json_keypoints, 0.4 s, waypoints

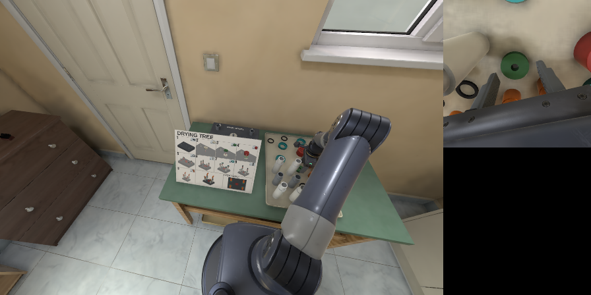R 548 -217 38, -1 0 -100, 99 -17 -1, 62. Base. Head 10 51. Camera 17 165 769, 63 11 -77, 17 -99 0
{"arm": {"points": [548.6, -216.9, 158.2, 507.4, -210.1, 38.5, 588.7, -223.7, 38.0]}, "base": [0.0, 0.0, 0.000], "head": [0.169, 0.882]}

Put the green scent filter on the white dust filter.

{"arm": {"points": [547.7, -211.9, 151.6, 506.4, -205.1, 31.8, 587.7, -218.7, 31.4]}, "base": [0.0, 0.1, 0.000]}
